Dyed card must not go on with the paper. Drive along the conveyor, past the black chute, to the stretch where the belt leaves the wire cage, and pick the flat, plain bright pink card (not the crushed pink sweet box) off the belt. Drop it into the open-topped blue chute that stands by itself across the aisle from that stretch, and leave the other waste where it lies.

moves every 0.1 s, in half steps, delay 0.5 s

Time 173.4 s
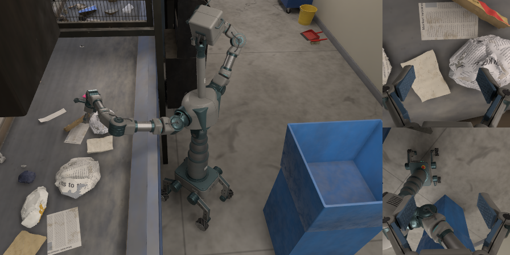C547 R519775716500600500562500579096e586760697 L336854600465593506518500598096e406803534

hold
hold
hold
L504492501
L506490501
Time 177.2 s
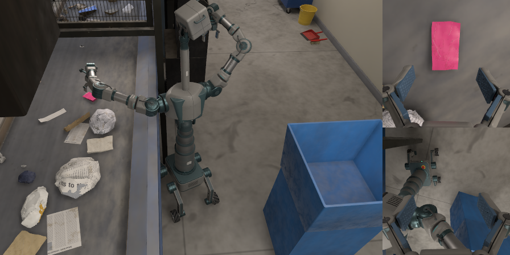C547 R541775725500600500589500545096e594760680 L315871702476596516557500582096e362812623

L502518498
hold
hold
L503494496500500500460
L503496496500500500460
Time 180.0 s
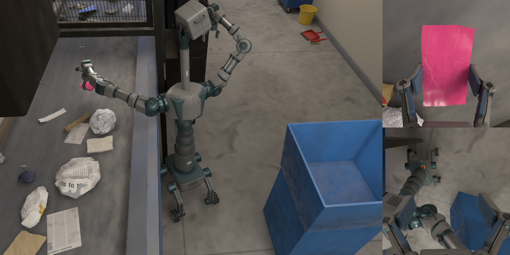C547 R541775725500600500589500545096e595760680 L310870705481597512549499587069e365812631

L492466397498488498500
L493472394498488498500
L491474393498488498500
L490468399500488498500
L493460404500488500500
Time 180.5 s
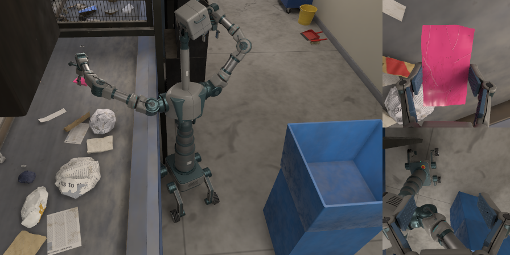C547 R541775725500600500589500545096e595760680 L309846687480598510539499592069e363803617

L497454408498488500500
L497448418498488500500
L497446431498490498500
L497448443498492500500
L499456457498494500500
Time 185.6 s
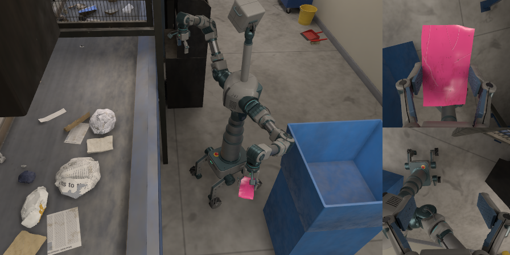C547 R493775690500600500452500588096e538760744 L585823455495598480401498516069e634805513

B475480564
B476481560
B478483556
B479484552
B481485548
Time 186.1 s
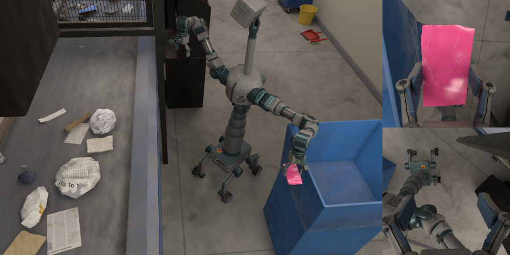C547 R493775678500600500430500571096e521760743 L646823477501598480401498488069e677805547

B482486544
B484488540
B486489535
B488491530
B490493525
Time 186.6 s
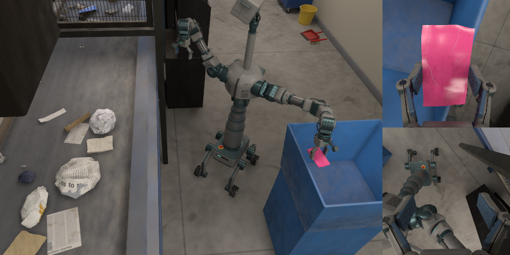C547 R494775670500600500417500556096e508760739 L684823503505598480405498469069e704805582

B492494520
B494495515
B496497511
hold
hold
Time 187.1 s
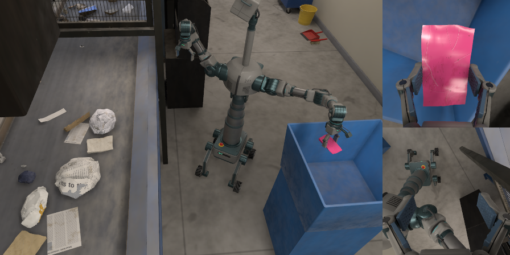C547 R497775664500600500410500543096e501760734 L710823528508598481411499455069e717805607

hold
hold
hold
hold
hold
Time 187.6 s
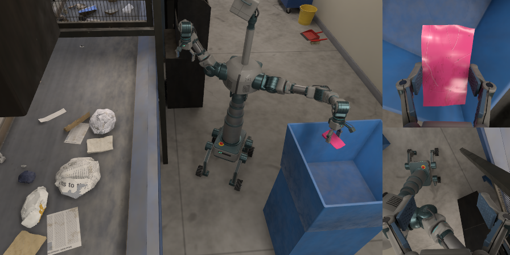C547 R498775663500600500408500539096e498760732 L716823536509598482413499451069e720805617

hold
L499524504
L499556504
L500580502
L500586502
L497580504
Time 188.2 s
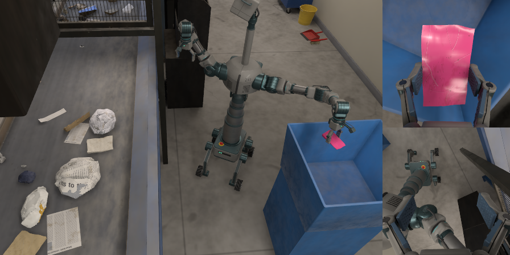C547 R498775663500600500408500539096e498760733 L716823535509598482413499451069e720805617

L497568504
L497554504
L497542504
L497520504
L499504504
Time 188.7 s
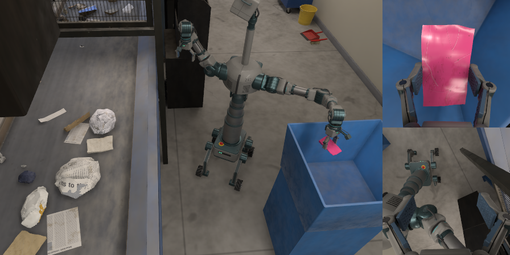C547 R498775662500600500408500539096e498760733 L716839535509598482413499451069e724814619

hold
hold
L499496504500500500527
hold
hold
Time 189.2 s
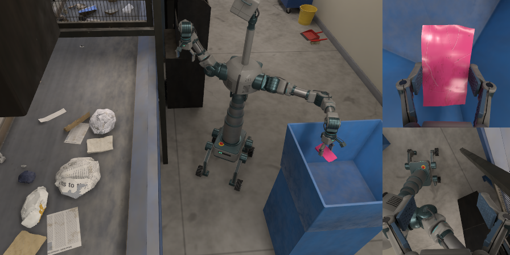C547 R498775662500600500408500539096e498760733 L716853535509598482413499451069e727820621

hold
hold
hold
L497480504502500500500
L494454509506500503500
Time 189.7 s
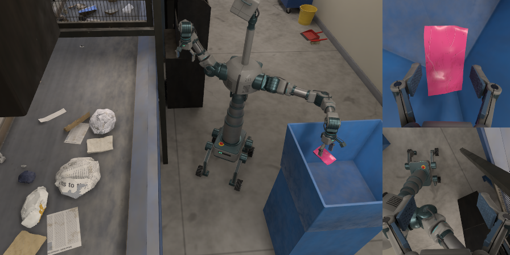C547 R498775662500600500408500539096e498760733 L716854536509598482413499451086e727820622

L494430515508500503500
L493416519509500506500e481456481
L488414526513500506500
L478418533514500504500
L473430540512500504500
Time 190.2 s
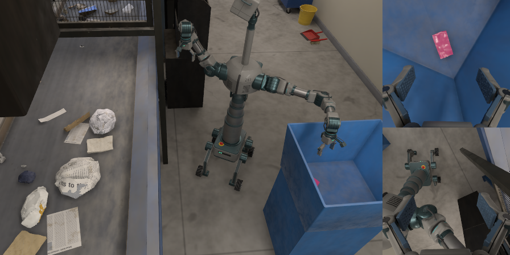C547 R498775662500600500408500539096e498760733 L716852536508598483413499451096e727819621

L473442542512500504500e494474501
L475456543510500504500e496466510
L476466539508500503500e499462518
L483476532506500503500
L491486517504500503500e499482506
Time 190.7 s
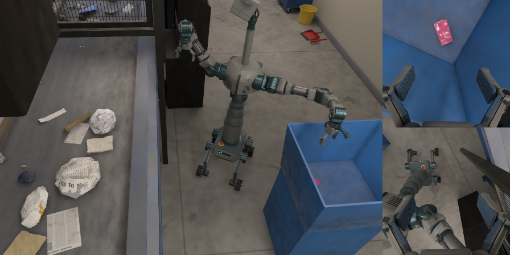C547 R498775663500600500408500539096e498760732 L713833541504600492413499451096e723810618

hold
L500496502
hold
hold
hold
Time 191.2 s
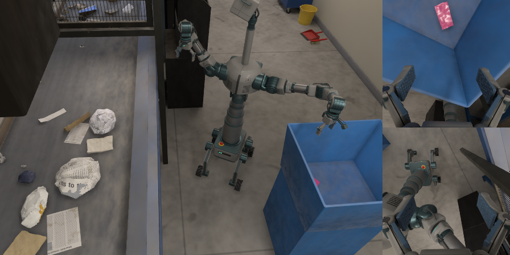C547 R498775663500600500408500539096e498760733 L707822550501600499413500451096e723803621

hold
hold
hold
hold
hold
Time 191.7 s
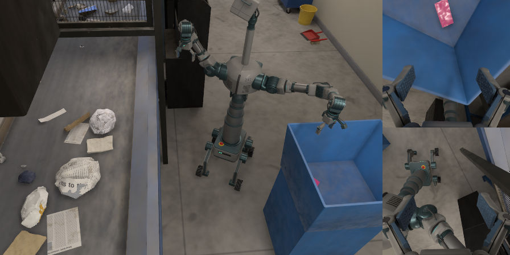C547 R498775662500600500408500539096e498760733 L707822551500600500413500451096e723802621

hold
hold
hold
hold
hold
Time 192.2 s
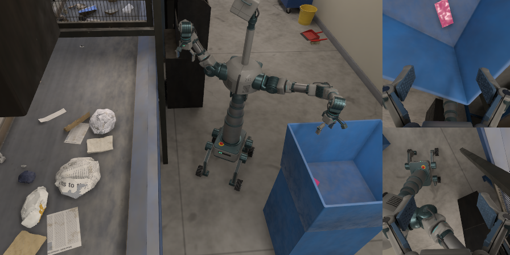C547 R498775662500600500408500539096e498760733 L707822551500600500413500451096e723802621

done
